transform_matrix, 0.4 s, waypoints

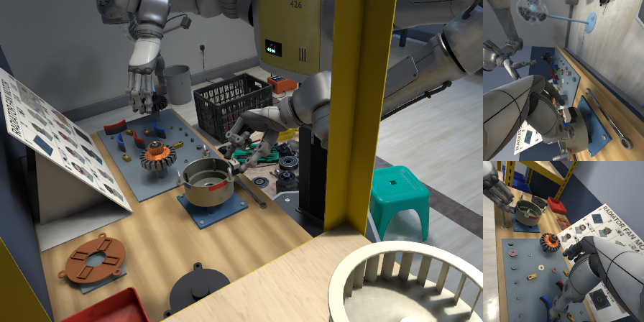R 478 -141 138, 0 0 -100, 87 50 0, 104, tips 9 -10 133, 25 112 135, 7 113 135, -11 113 131. L 484 164 78, 73 -17 -66, 23 97 0, 31, tips 13 -18 134, 16 -83 135, 7 -47 80, -11 -44 71. Base. Camera 930 704 553, -53 -63 -56, -72 69 -8
right matrix: -0.499 0.867 0.001 0.478 0.867 0.499 0.000 -0.141 -0.001 0.001 -1.000 0.138; gripper: 0.104; thumb: 0.009 -0.010 0.133; index: 0.025 0.112 0.135; middle: 0.007 0.113 0.135; ring: -0.011 0.113 0.131
left matrix: -0.642 0.226 0.733 0.484 0.146 0.974 -0.172 0.164 -0.753 -0.004 -0.658 0.078; gripper: 0.031; thumb: 0.013 -0.018 0.134; index: 0.016 -0.083 0.135; middle: 0.007 -0.047 0.080; ring: -0.011 -0.044 0.071
base: 0.000 0.000 0.000

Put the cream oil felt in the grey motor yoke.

right matrix: -0.499 0.867 0.000 0.478 0.867 0.499 0.002 -0.141 0.002 0.001 -1.000 0.138
left matrix: -0.690 0.177 0.701 0.469 0.121 0.984 -0.129 0.170 -0.713 -0.004 -0.701 0.109; index: 0.017 -0.083 0.135; middle: 0.006 -0.047 0.080; ring: -0.011 -0.043 0.071
